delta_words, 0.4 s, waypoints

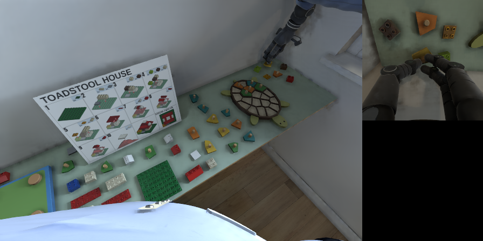R 515 554 831, -12 99 6, -84 -7 -54, 0, tips 0 -13 176, 15 13 179, -15 6 176. Base. Camera 612, 0 82 57, 100 0 0

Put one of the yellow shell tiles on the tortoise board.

R left 23 up 36 near 45 ccw 4 open 1t500502499i500494498m500503501
